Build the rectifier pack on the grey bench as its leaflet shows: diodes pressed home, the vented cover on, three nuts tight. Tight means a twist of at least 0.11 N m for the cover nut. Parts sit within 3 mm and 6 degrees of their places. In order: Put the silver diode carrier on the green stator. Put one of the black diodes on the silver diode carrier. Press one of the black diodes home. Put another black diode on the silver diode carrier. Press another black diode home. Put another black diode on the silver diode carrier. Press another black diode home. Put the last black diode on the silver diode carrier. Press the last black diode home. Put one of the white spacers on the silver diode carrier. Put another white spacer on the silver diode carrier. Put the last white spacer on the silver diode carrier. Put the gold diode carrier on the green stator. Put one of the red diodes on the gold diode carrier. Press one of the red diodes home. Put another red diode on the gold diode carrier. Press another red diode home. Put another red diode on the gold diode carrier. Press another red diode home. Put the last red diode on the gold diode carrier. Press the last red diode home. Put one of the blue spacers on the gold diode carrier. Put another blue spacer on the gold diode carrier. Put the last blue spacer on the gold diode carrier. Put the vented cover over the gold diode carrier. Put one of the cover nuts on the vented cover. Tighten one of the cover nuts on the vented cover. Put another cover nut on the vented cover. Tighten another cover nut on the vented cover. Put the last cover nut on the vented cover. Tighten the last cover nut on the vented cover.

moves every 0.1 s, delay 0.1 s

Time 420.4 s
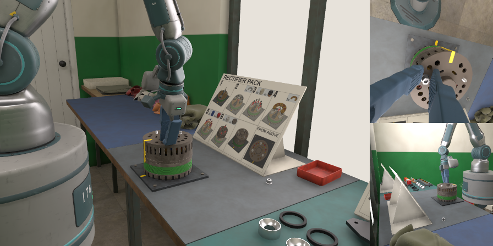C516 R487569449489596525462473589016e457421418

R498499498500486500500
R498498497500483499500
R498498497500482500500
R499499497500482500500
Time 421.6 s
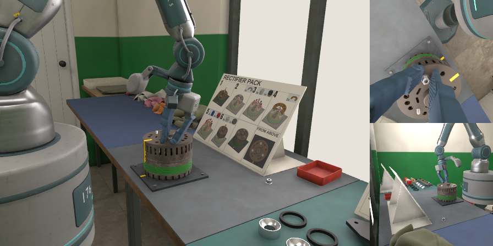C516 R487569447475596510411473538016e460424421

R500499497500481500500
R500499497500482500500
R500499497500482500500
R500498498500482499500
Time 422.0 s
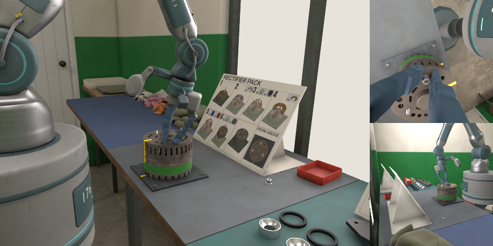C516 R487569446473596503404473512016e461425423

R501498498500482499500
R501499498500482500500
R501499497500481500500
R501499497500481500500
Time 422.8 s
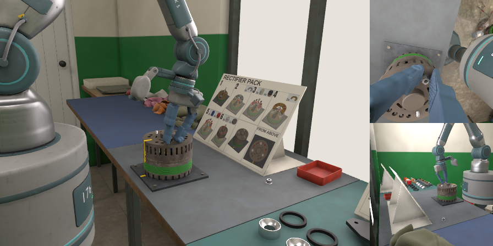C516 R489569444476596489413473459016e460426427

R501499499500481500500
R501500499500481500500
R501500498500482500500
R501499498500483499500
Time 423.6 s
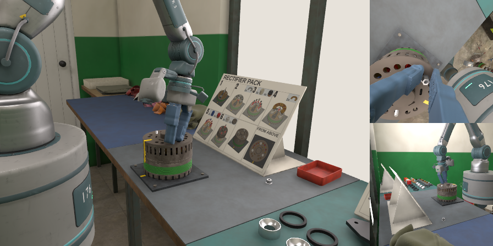C516 R490569444484596479441474424016e459426431

R499499499
hold
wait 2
R500498500500500500493
hold
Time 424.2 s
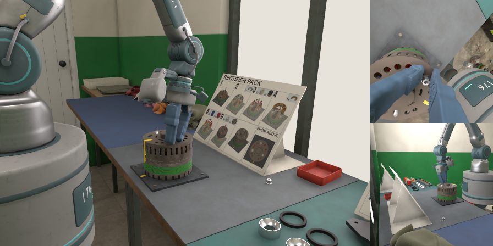C516 R490569444484597479441474423016e459426431

hold
R499499500500500499497
hold
R499499499500500500497
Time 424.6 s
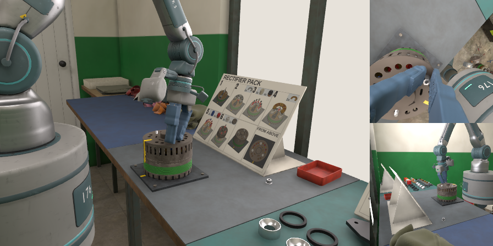C516 R490569444485597479442474423012e459426431

R499499499500501500497
R499499499500505500497
R498499499500509500500
R498499499500513500500
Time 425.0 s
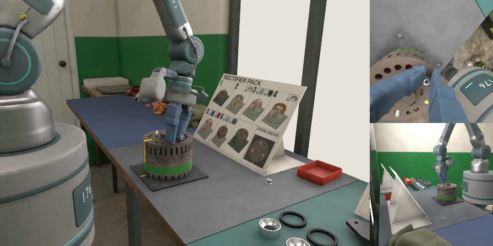C516 R490569444483596479438473426011e459426431

R497499499501517499500
R497499499501518499500
R497499499500519500500
R497499500500519500500
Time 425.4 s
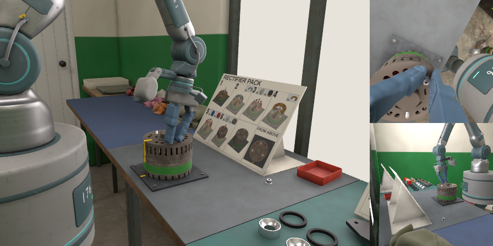C516 R490569444479597485422474443011e460426429

R497499500500519500500
R497499500500518500500
R497499500500518500500
R497499500500518500500
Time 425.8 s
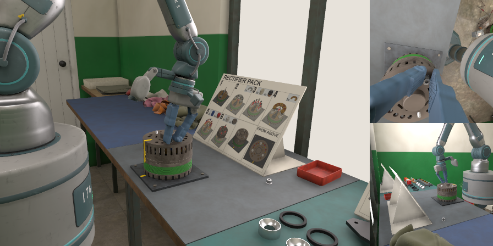C516 R489569445476597491409474467011e461426427

R497499500500519500500
R497499501500519500500
R497499501500518500500
R497499501500518500500
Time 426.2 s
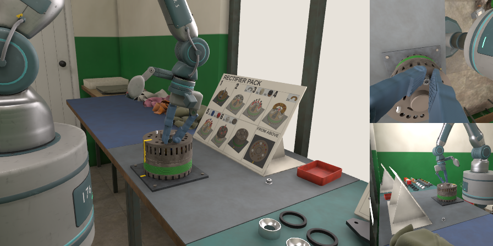C516 R488569445474597498404474493011e461425425

R497499501500518500500
R498499501500518500500
R498499501500519500500
R498499501500519500500
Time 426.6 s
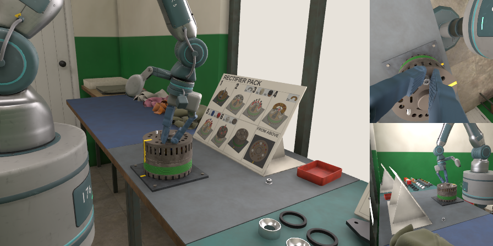C516 R487569446474596505405474520011e461424423

R498499501500518500500
R498499501500518500500
R498499502500518500500
R498499502500518500500
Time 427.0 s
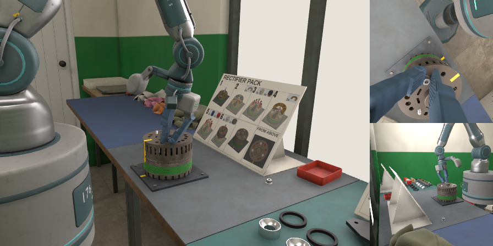C516 R487569446477596512415474545011e460423421

R499499502500519500500
R499499502500519500500
R499499502500518500500
R499499502500518500500
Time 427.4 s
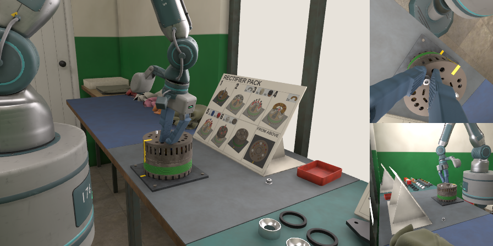C516 R487569447481596518430474567011e459422420

R499500502500518500500
R500499502500519500500
R500499502500518500500
R500499501500515500500
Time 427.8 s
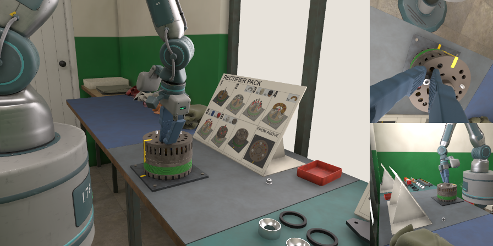C516 R487569448487596523451474583011e457421419

R500499501500511500500
R499499500500506500500
R499499500
hold
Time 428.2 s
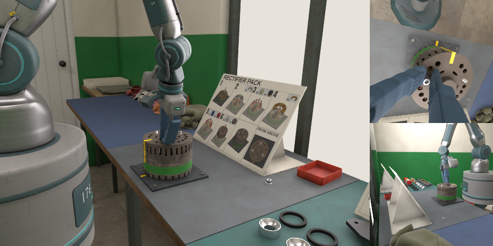C516 R487569449490596524463474589011e456421418

hold
R499499500500500499505
hold
hold
hold
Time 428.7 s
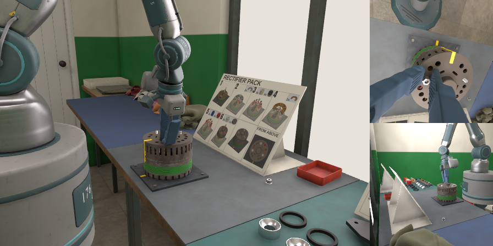C516 R487569449491597524463474589016e456420418

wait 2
R499499500
hold
R499499500500497500500
R499499499500493500500
R499499498500489500500
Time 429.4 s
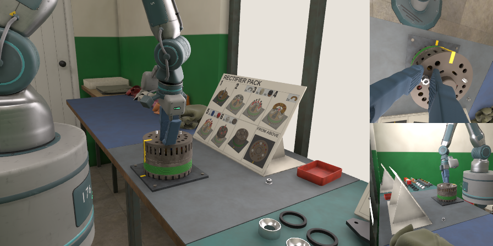C516 R487569449490597524462474589016e456421419

R498499497500485500500
R498498496500482500500
R499498496500482500500
R499499497499482500500
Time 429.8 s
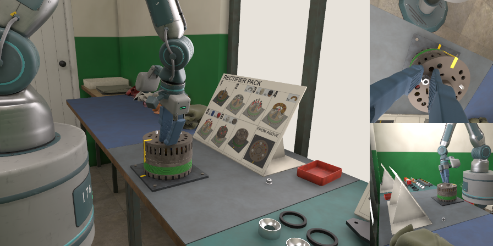C516 R486569448485597521444474579016e457421419

R499499497499481500500
R499499497500481500500
R499499497500482500500
R500499497500482500500
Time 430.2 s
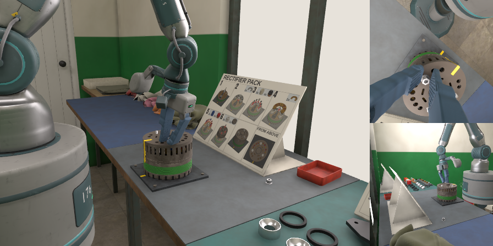C516 R486569447480597516425474560016e458422420

R500499497500482500500
R500499497500482500500
R500498497499481500500
R500498497499481500500
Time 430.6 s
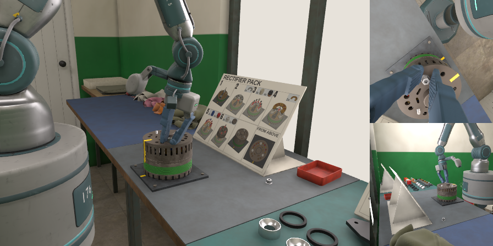C516 R487569446476597510411474538016e460423421

R500499497500482500500
R501499497500482500500
R501499497500482500500
R500499498500482500500
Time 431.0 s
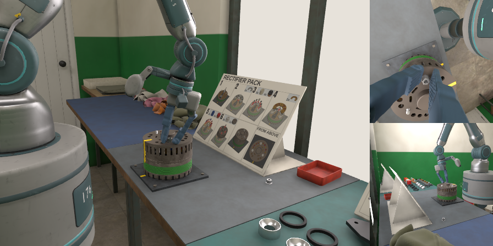C516 R487569445474597503404474512016e460424423

R500499498500482500500
R501499498500481500500
R501499498500481500500
R501499498499482500500
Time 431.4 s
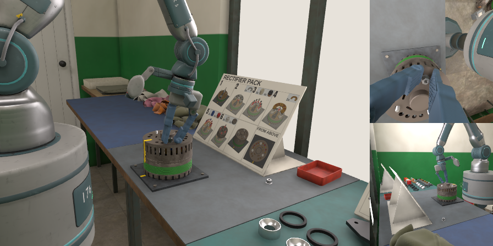C516 R488569445474597496405474485016e461425425

R501499498499482499500
R501499498500482499500
R501499498500481500500
R502499498500481500500
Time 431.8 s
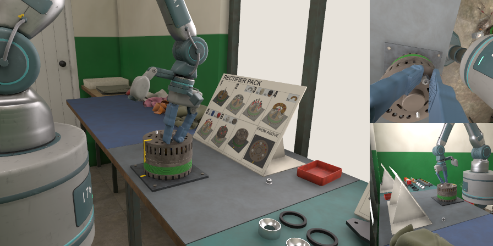C516 R489569444477597489412474460016e460425428

R502499499500482500500
R501499498500482500500
R501499498500482500500
R501499499500484500500
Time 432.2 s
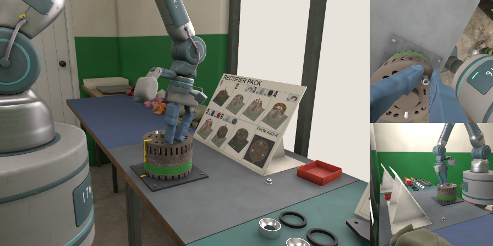C516 R490569444480597483427474437016e459426429

R501499499500487499500
R500500499500491499500
R499499499
hold
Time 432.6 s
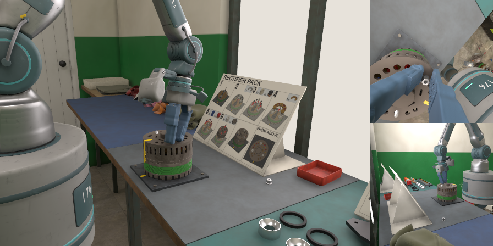C516 R490569444485597479440474424016e458425431

hold
R499499499500500500500
R500499500
hold
R500499500
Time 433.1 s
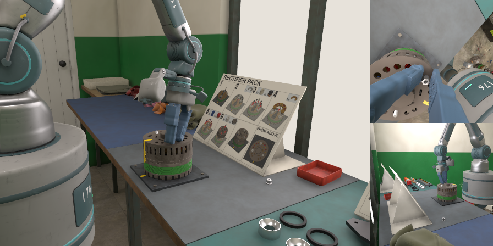C516 R490569444485597479441474423016e458426431

R500499500501500501493
hold
hold
R500499500500500499496
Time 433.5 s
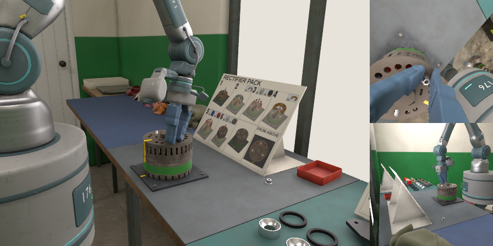C516 R490569444484597480441474423012e459426431

hold
hold
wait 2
R499498499500501500500
R499499499500505500500
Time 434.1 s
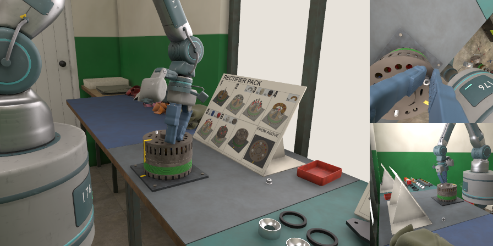C516 R491569444484597479441474423011e459426431

R499499499500509500500
R498499499500513499500
R498499499500517499500
R497499499500519500500
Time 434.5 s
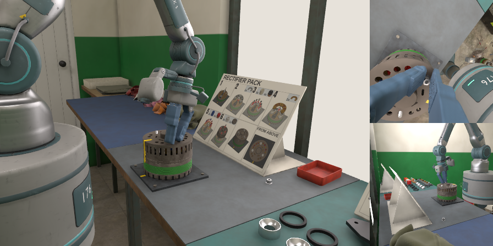C516 R490569444482596481433474431011e459426430

R497499499501519500500
R497499499501519500500
R497499499500519500500
R497499500499518500500
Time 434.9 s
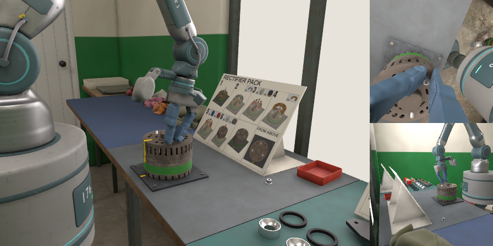C516 R489569444477597488416474452011e460426428

R497499500500518499500
R497499500500518499500
R497499500500519500500
R497499500500519500500
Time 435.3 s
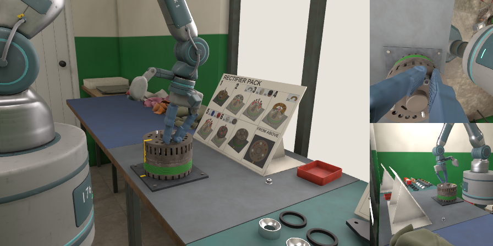C516 R488569445475597494406474477011e461425426

R497499500500518500500
R498499500500518500500
R498499501500518500500
R498499501500518500500
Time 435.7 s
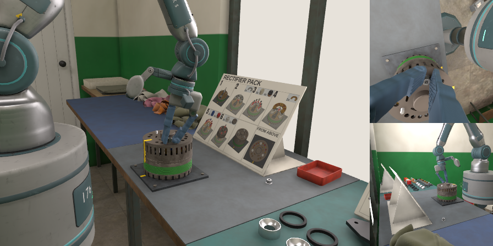C516 R488569445474597501404474503011e461425424

R498499501500519500500
R498499501500519500500
R498499501500518500500
R498499501500518500500
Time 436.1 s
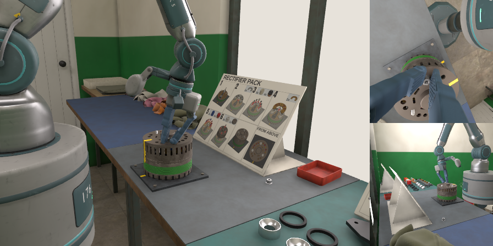C516 R487569446475597508408474530011e460424422

R498499502500518500500
R498499502499518500500
R498499502499519500500
R498499502500519500500
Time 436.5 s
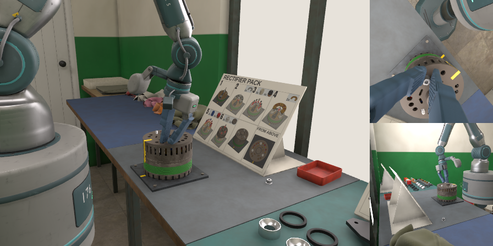C516 R487569447478597514420474553011e459423421

R499499502500518500500
R499499502500518500500
R499499502500518500500
R499499502500518500500
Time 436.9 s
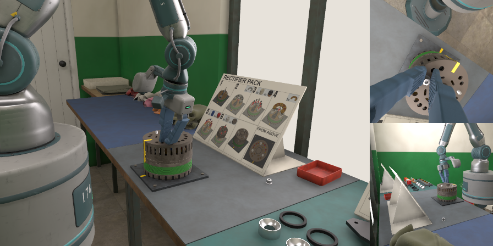C516 R487569448483597519438474574011e458422419

R499499502500518500500
R499499501500515500500
R499499501500511500500
hold
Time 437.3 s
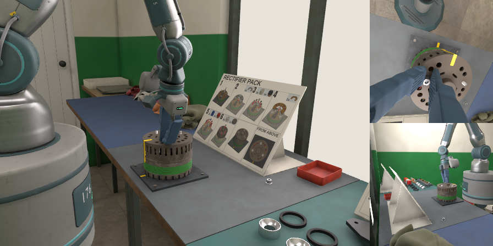C516 R487569448488597523458474587011e456421419

R499499500
R499499500500500500500
hold
R499499500500500500514
R499499500500500499505
hold
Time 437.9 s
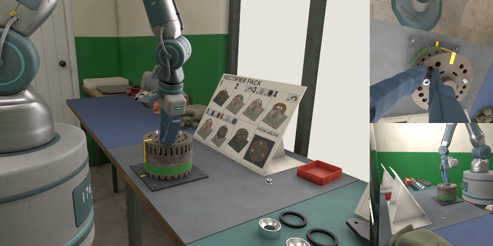C516 R487569449489597524463474589011e456421418

hold
hold
R499499500
hold
R498498499500496500500
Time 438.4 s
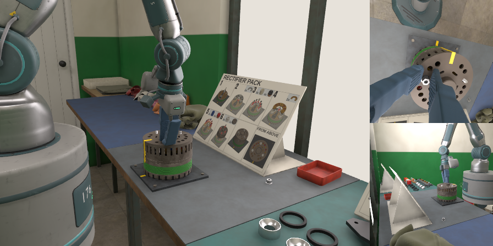C516 R487569449490597524463475589016e456421419

R498498498500491500500
R499499497500486500500
R499499497500483500500
R499499497500482500500
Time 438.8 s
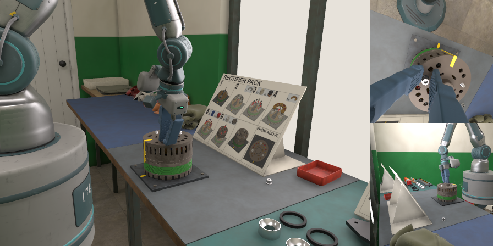C516 R486569448487597522449474582016e456421419

R499499497500482500500
R499499497500481500500
R499498497500481500500
R499499497500482500500
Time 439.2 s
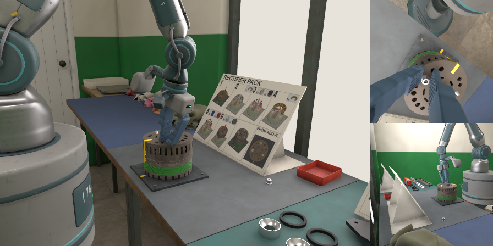C516 R486569447481597517429474565016e458422419

R499499497500482500500
R500499497500482500500
R500499497500481500500
R500499497500481500500
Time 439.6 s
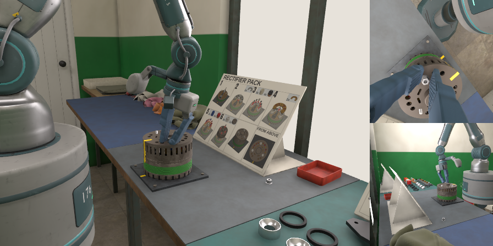C516 R486569446477597512414474544016e459423421

R500498497499482500500
R500499497499482500500
R500499497500482500500
R501499497500482500500
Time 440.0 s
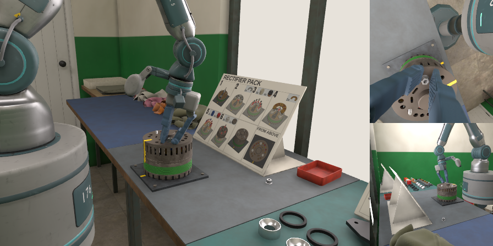C516 R487569445475597505405474518016e460424423

R501499497500481500500
R500499498500481500500
R501499498500482500500
R501499498500482499500
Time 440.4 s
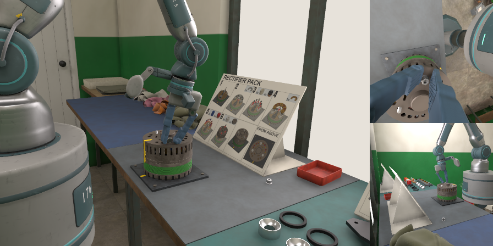C516 R487569445474597498404474491016e460425424

R501499498500482499500
R501499498499482500500
R502499498499482500500
R502499498500481500500
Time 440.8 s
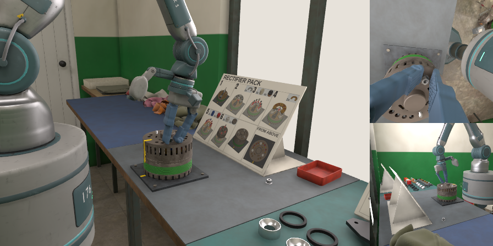C516 R488569444476597490410474466016e460425427

R501499498500481500500
R501499499500482500500
R502499499500482500500
R502499499500482500500
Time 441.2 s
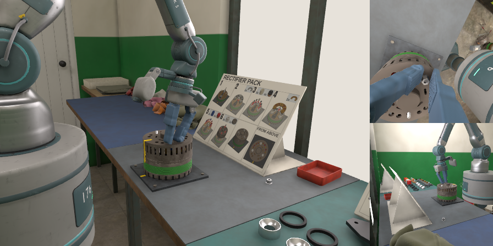C516 R489569444479597485423474442016e460426429

R501499499500482499500
R500499499500485499500
R500499498500489500500
R500499498500494500500
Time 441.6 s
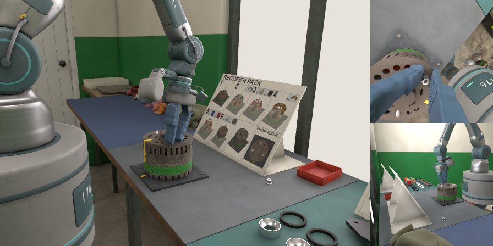C516 R490569444484597480439474425016e459425430

R500499499
hold
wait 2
R500499500500500500493
hold
